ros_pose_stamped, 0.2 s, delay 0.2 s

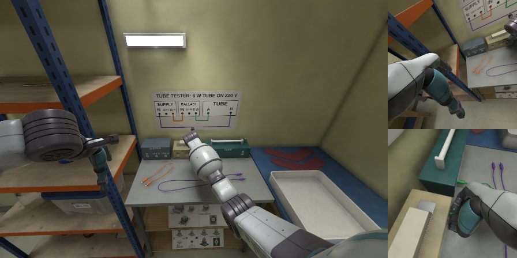R 860 -381 35, 51 16 -84, -41 -81 -41, 0, tips 22 44 133, 28 69 136, 9 55 79. L 592 94 363, 0 0 -100, -100 0 0, 119, tips 21 14 152, 30 -130 154, 6 -130 154. Base. Head -25 31. Camera 144 -36 743, 78 -36 -51, -42 -91 0
right_pose: {position: {x: 0.8602, y: -0.3812, z: 0.0346}, orientation: {x: -0.923, y: 0.264, z: -0.233, w: 0.155}}
right_gripper: {position: 0.0000}
right_thumb: {thumb_x: 0.0220, thumb_y: 0.0437, thumb_z: 0.1328}
right_index: {index_x: 0.0280, index_y: 0.0690, index_z: 0.1363}
right_middle: {middle_x: 0.0090, middle_y: 0.0553, middle_z: 0.0790}
left_pose: {position: {x: 0.5924, y: 0.0942, z: 0.3629}, orientation: {x: -0.707, y: 0.707, z: -0.001, w: 0.000}}
left_gripper: {position: 0.1190}
left_thumb: {thumb_x: 0.0214, thumb_y: 0.0135, thumb_z: 0.1519}
left_index: {index_x: 0.0299, index_y: -0.1296, index_z: 0.1536}
left_middle: {middle_x: 0.0058, middle_y: -0.1301, middle_z: 0.1545}
base: {forward: 0.0000, left: 0.0000, turn_left: 0.000}
head: {pan: -0.429, tilt: 0.540}

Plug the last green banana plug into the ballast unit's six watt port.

right_pose: {position: {x: 0.8613, y: -0.3829, z: 0.0342}, orientation: {x: -0.924, y: 0.264, z: -0.231, w: 0.155}}
right_thumb: {thumb_x: 0.0261, thumb_y: 0.0587, thumb_z: 0.1255}
right_index: {index_x: 0.0305, index_y: 0.0530, index_z: 0.1259}
right_middle: {middle_x: 0.0090, middle_y: 0.0553, middle_z: 0.0797}
left_pose: {position: {x: 0.5939, y: 0.0931, z: 0.3618}, orientation: {x: -0.707, y: 0.707, z: 0.000, w: 0.000}}
base: {forward: 0.0002, left: -0.0001, turn_left: 0.000}
